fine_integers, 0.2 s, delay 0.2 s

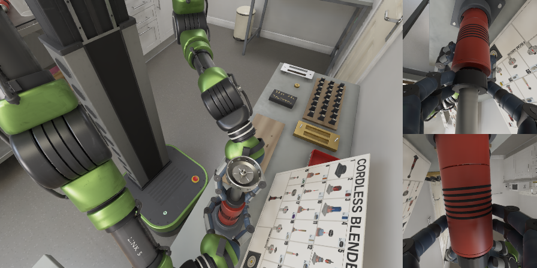R 477 -81 899, -32 94 -14, -95 -32 -1, 53, tips 0 -35 145, 12 35 146, -12 35 146. L 473 -71 955, 28 -57 -77, 89 45 -1, 39, tips 0 29 145, 12 -27 146, -12 -27 147. Base. Camera 521 -265 1434, -38 47 -79, 78 63 0
47735,-8107,89894,-15646,11147,13580,5331,0,-3547,14534,1152,3503,14642,-1151,3486,14560,47330,-7140,95549,13135,21449,-4814,3948,0,2916,14478,1151,-2735,14588,-1152,-2749,14673,0,0,0

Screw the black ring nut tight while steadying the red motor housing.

47740,-8051,89887,-15652,11140,13589,3819,0,-1891,14148,1152,2068,14384,-1152,2081,14228,47500,-7073,95484,16876,19242,-6165,2469,0,619,13776,1152,-1048,14188,-1152,-860,14077,-17,3,-3
